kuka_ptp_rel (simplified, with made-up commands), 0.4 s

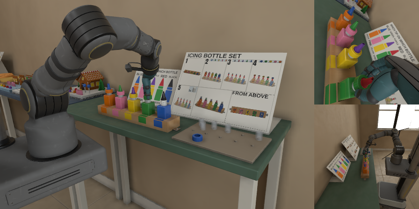R joints 84 54 97 119 -39 45 -29, 439 33 114, -1 -1 -100, 59 81 -1, 26, tips 12 19 104, 20 58 105, 5 57 105. Torso joints 509. Base. Camera -98 -661 329, 62 74 -28, 76 -65 -4

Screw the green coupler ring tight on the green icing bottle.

PTP_REL {A1 30.83, A2 -33.95, A3 29.42, A4 8.95, A5 -1.21, A6 -14.60, A7 56.19}
GRIP(11.0)
